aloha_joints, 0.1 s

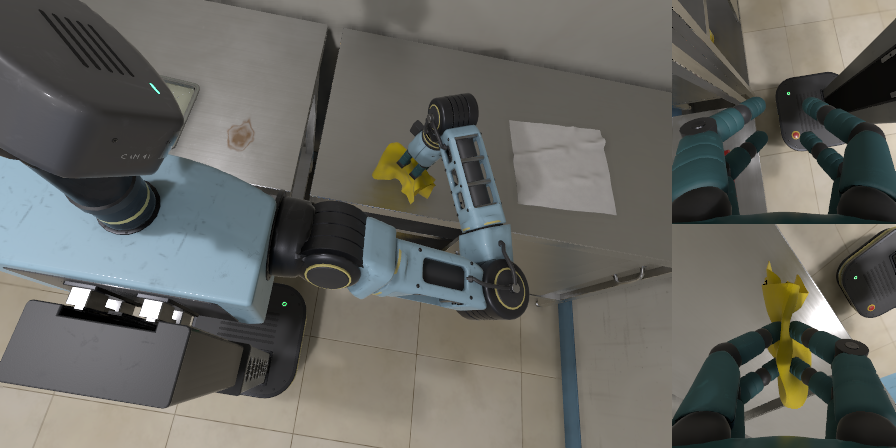R joints -16 69 17 120 -110 94 61, 386 -405 1065, 11 1 -99, -77 63 -8, 0, tips 18 -5 131, 19 10 131, -19 10 127, -19 -6 127. L joints 47 60 -110 127 49 -31 64, 197 74 885, -9 -57 -82, -99 17 -1, 31, tips 19 24 131, 19 -24 131, -19 -24 131, -19 24 131. Torso joints 848. Camera -83 -220 1822, 36 -3 -93, 16 -98 9
[0.816, 1.053, -1.914, 2.219, 0.850, -0.533, 1.116, 0.28, 0.019, 0.024, 0.131, 0.019, -0.024, 0.131, -0.019, -0.024, 0.131, -0.019, 0.024, 0.131, -0.280, 1.203, 0.300, 2.092, -1.917, 1.638, 1.061, 0.00, 0.018, -0.005, 0.131, 0.019, 0.010, 0.131, -0.019, 0.010, 0.127, -0.019, -0.006, 0.127, 0.848]

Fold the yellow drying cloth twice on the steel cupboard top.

[0.816, 1.053, -1.913, 2.219, 0.848, -0.534, 1.117, 0.29, 0.019, 0.024, 0.131, 0.019, -0.024, 0.131, -0.019, -0.024, 0.132, -0.019, 0.024, 0.132, -0.483, 1.098, 0.574, 2.124, -1.944, 1.690, 0.632, 0.00, 0.018, 0.015, 0.119, 0.019, -0.019, 0.113, -0.019, -0.007, 0.118, -0.019, 0.010, 0.117, 0.847]
